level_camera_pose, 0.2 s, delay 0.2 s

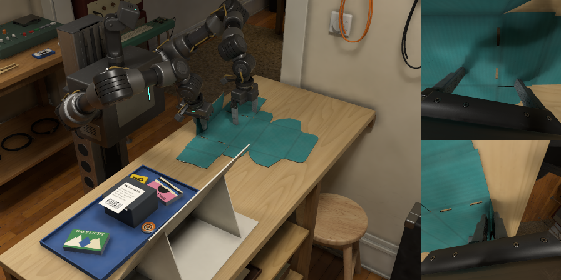R -46 994 1562, 16 94 31, -89 0 46, 15. L 121 1014 1662, 4 100 -4, 65 0 76, 110. Base. Camera 1879, -1 56 83, 100 1 0
R489749640516594531411500546015 L530753666504600496565500576110 B500500500

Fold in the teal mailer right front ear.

R489749640516594531411500546010 L530755665504600497566500575110
